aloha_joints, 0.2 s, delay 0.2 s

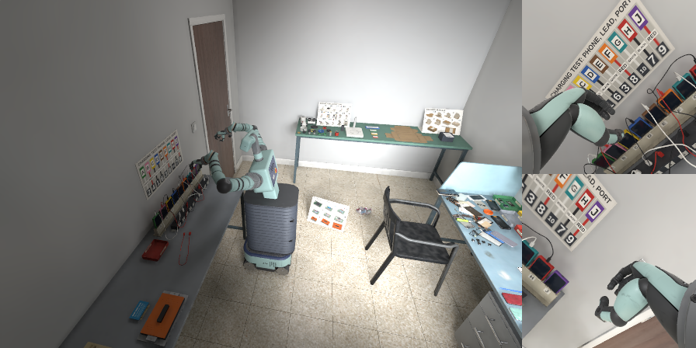R joints 95 89 -35 127 107 -106 96, 497 -243 1145, 34 0 -94, 94 0 34, 8, tips 15 25 91, 15 54 91, 6 36 62. L joints 133 95 -84 126 101 -86 91, 509 236 1143, 34 0 -94, -94 0 -34, 29, tips 12 -19 104, 18 -60 106, 3 -60 105. Torso joints 154. Base. Camera -271 1686 2147, 17 -82 -55, -98 -19 -1
[2.329, 1.659, -1.459, 2.208, 1.759, -1.497, 1.580, 0.36, 0.012, -0.019, 0.104, 0.018, -0.060, 0.106, 0.003, -0.060, 0.105, 1.650, 1.545, -0.605, 2.216, 1.870, -1.855, 1.672, 0.09, 0.015, 0.025, 0.091, 0.015, 0.054, 0.091, 0.006, 0.036, 0.062, 0.154, 0.000, 0.000, 0.000]

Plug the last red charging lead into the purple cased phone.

[2.329, 1.658, -1.459, 2.207, 1.759, -1.497, 1.581, 0.36, 0.012, -0.019, 0.104, 0.018, -0.060, 0.106, 0.003, -0.060, 0.105, 1.649, 1.545, -0.605, 2.215, 1.869, -1.855, 1.672, 0.09, 0.015, 0.025, 0.091, 0.015, 0.054, 0.092, 0.005, 0.036, 0.062, 0.154, -0.010, 0.107, -0.007]
